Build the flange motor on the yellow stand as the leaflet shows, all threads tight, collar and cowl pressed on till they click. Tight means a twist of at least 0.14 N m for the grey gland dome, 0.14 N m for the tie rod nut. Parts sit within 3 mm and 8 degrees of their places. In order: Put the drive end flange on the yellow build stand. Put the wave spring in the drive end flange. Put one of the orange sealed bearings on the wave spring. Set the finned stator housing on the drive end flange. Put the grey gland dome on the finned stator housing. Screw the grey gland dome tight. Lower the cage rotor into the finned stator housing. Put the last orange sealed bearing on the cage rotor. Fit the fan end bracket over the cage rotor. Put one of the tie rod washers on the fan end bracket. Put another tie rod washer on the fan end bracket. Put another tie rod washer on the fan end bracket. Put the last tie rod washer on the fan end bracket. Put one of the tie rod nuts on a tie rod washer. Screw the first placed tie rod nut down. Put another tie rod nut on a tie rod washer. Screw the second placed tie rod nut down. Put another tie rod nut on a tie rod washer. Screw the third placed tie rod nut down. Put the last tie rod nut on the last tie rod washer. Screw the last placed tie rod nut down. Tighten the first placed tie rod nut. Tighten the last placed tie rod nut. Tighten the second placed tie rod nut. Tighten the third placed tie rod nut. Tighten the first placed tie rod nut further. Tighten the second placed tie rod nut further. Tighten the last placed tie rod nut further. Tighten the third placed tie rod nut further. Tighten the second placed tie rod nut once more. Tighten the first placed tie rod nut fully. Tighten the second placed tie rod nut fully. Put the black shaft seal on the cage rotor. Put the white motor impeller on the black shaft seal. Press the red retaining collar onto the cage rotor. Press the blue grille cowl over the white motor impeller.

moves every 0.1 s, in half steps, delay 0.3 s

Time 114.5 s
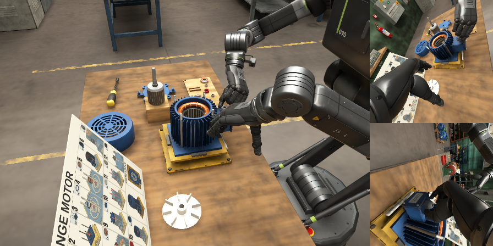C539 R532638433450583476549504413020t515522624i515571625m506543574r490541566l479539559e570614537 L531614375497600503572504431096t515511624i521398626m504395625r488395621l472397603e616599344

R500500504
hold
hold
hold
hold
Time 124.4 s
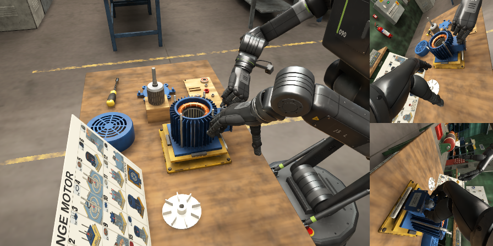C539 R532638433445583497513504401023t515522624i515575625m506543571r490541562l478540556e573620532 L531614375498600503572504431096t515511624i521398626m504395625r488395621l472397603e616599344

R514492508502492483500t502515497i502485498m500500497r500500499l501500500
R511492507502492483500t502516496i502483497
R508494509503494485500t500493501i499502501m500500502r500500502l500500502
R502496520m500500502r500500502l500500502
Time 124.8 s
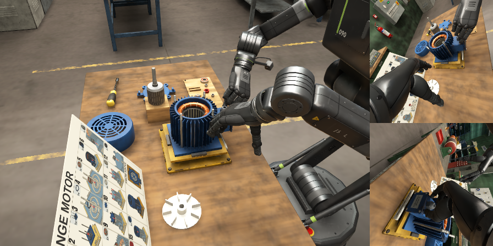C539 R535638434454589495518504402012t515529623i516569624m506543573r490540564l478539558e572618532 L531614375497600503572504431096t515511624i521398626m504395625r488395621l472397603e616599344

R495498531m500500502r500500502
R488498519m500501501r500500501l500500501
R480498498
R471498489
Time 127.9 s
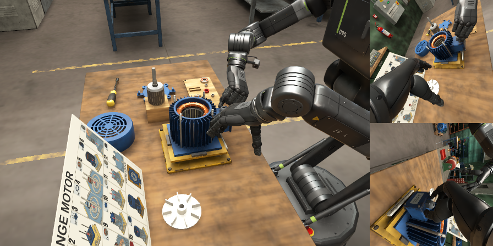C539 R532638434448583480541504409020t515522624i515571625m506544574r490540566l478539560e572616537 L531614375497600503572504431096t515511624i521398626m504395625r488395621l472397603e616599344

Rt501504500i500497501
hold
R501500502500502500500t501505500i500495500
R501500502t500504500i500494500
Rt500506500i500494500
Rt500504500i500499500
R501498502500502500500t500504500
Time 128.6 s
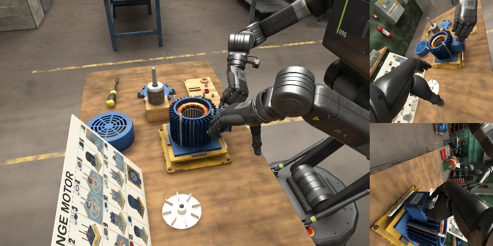C539 R532638434448583481540504409015t515526624i515568626m506544574r490540566l478539560e572616536 L531614375497600503572504431096t515511624i521398626m504395625r488395621l472397603e616599344

Rt501507498i502489497
Rt502520493i504474491m500500497r500500497l501500498
Rt504531486i507464484
R501498502500502500500t503524491i505473489m500500497r500500497l501501497
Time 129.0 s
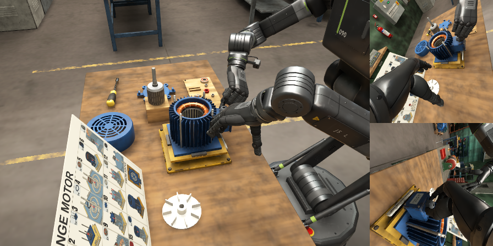C539 R532638434448583481540504408011t515530625i515567626m506544574r490540566l478539560e572616536 L531614375497600503572504431096t515511624i521398626m504395625r488395621l472397603e616599344

R501498502500510500500t502516495i503481494m500500497r500500497l501500497
R503498501500516500500m500500497r500500497
R503498501500518500500m500500497r500500497l500500498
R501498502500520500500m500500497r500500497l500500498
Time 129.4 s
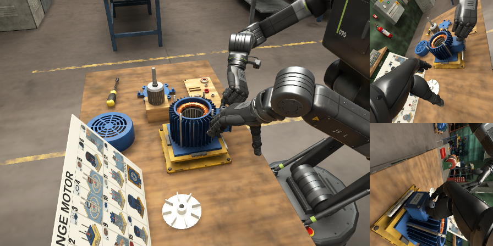C539 R532638433448583482538504408008t515531624i515564625m506544571r490540563l479540557e572617536 L531614375497600503572504431096t515511624i521398626m504395625r488395621l472397603e616599344

R501498502500518500500
R499498503500516500500t503519493i503480493m500500497r500501497l500501498
R499498503501516502500t505523491i504477491m500500497l500501498
R499498503501516502500t506527489i505474489
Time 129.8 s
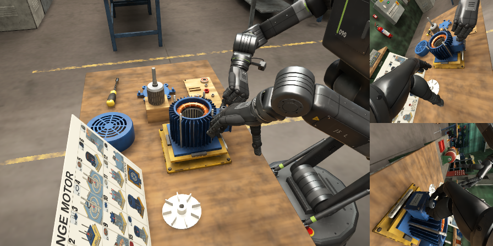C539 R532638433446583489526504404009t513530624i515563625m506544567r490540559l479539554e573619534 L531614375497600503572504431096t515511624i521398626m504395625r488395621l472397603e616599344

R500498504501512502500t507531487i506471487m500501498r500501499l500501499
R500498504500508500500t507534485i506468485m500501498l500501499
R500498504500508500500t508538482i507465482r499501499
Rt509538482r499501499
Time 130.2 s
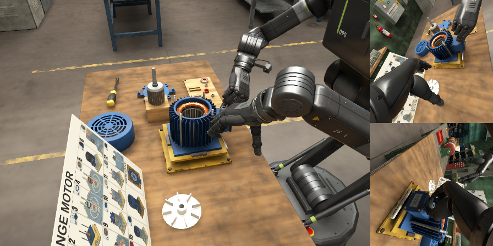C539 R532638433445583494518504402009t513530624i515562625m507544564r490541557l479540552e574620533 L532614375497600503572504431096t515511624i521398626m504395625r488395621l472397603e616599344

R500498504501506502500r499502499
R500498504501506502500
R502498503500500500500
hold
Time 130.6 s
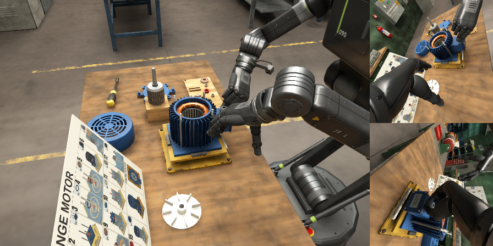C539 R532638433445583496513503401009t512530624i516562625m507545563r490542556l478541551e574621532 L531614375497600503572504431096t515511624i521398626m504395625r488395621l472397603e616599344

hold
hold
Rt510538481i506466483
hold
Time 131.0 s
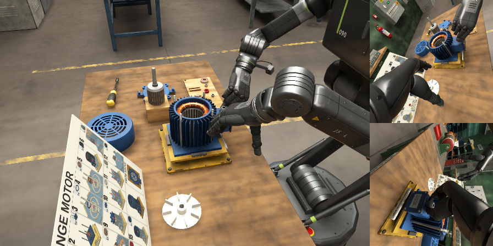C539 R532638433445583495513503401009t512530624i516562625m507545563r489543556l478541551e574621532 L531614375497600503572504431096t515511624i521398626m504395625r488395621l472397603e616599344

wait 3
Rt511538481
hold
hold
R502498503500498500500t506521493i502482493
Rt499500500i500499500
R502498503501498502500t500499500i500501500
R501496502501498502500t501499500i501501500
Rt501499500i500501500
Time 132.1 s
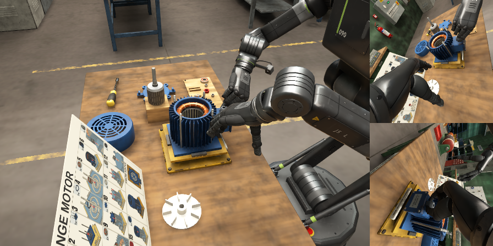C539 R532638433445583494514503401010t512529624i515563625m507545563r489543556l478541551e574621532 L531614375497600503572504431096t515511624i521398626m504395625r488395621l472397603e616599344

Rt500498500i500502500
R501498502t501492500i500508500m500499504r500498504l500500502
Rt502494500i500509500m500498507r500499503l500499503
Rt502496500i499505500m500498507r500498507l501497504
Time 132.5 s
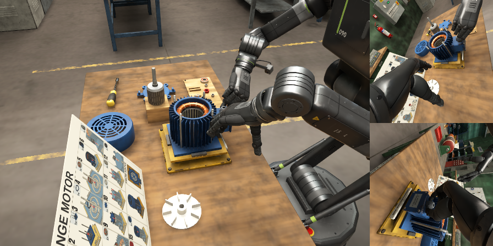C539 R532638433445583494515503401013t512527624i516565625m507545563r489543556l478541551e574621532 L531614375498600503572504431096t515511624i521398626m504395625r488395621l472397603e616599344

Ri499500500m500499507r500500504l501498505
Rt501501500r500500504l500500503
R503498501m500501503r500500502l500500503
Rm500501502r500500502
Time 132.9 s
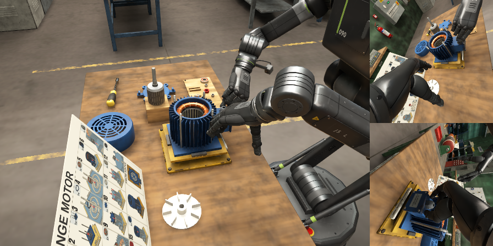C539 R532638433445583494515503401021t514521624i515573625m507543570r490541562l478539556e574621532 L531614375497600503572504431096t515511624i521398626m504395625r488395621l472397603e616599344

Rl501500502
Rr500500502
Rr500499501
R500486504499500498500 L497498515501504502500
R497466506500500496500 L490498536502512503500
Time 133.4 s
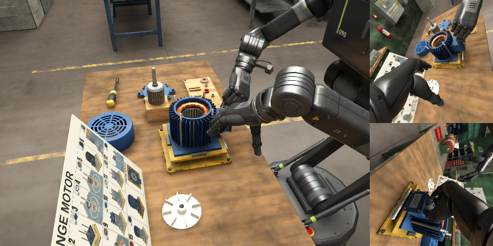C539 R532638433445583494515503401021t514522624i515572625m507544574r490541565l479539559e574621532 L531614375497600503572504431096t515511624i521398626m504395625r488395621l472397603e616599344

R484446516498498489500 L480500565506524506500
R467434531496496477500 L472504592508536507500
R451436547493496465500r500500501 L466508614511544507500
R441444555494494457500 L459510630514548508500
R447460552493494460500 L458510628514546508500
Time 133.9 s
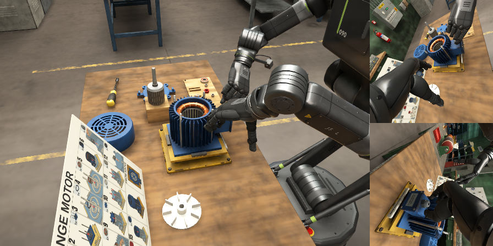C539 R531632434448585494516502401021t515522624i515572625m507544574r490540566l479539559e572618532 L529614381496600505566507425096t515511624i521398626m504395625r488395621l472397603e612600347

R456470544493494465500 L463506625514546508500
R464478537495494471500 L474500603512538505500
R464480534497494474500 L481496575509528504500
R463484533497494474500 L489496541505514501500
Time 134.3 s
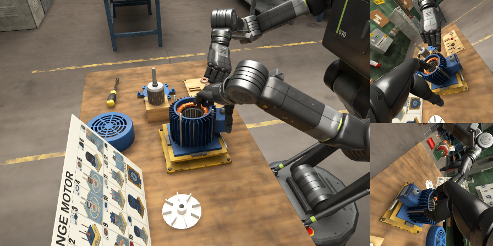C539 R521622443472595489519494402020t515522624i515572625m507544574r490540566l479539559e566608534 L521617406494599516538517409096t515511624i521398626m504395625r488395621l472397603e598603361

R465488532497494474500 L498498517503506501500
R471498526497496479500
R480510518498496485500
R490516510499498491500
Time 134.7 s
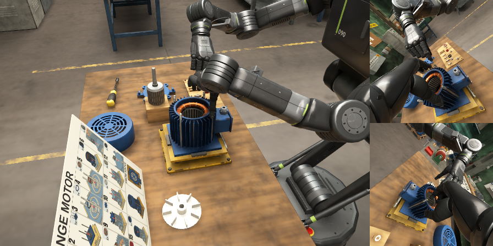C539 R514619451493599485521487403020t515522624i515572625m507544574r490540566l479539559e562602532 L516617422496597523518524405096t515511624i521398626m504395625r488395621l472397603e589601373

hold
R501502502500500500500
hold
hold
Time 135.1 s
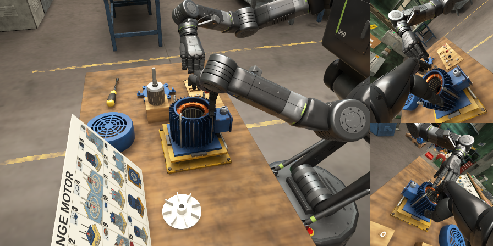C539 R510620455506598483522482404020t515522624i515572625m507544574r490540566l479539559e560599529 L516617422496597524517524405096t515511624i521398626m504395625r488395621l472397603e589601373

hold
hold
L502498499
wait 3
Rt505502500i500504500m499500501
Rt529516497i500520500m499502517r500499504l500500501
Rt548536485i503548491m497527545r499509534l499500516
Rt547554468i508559478m496579544r494551553l493521540
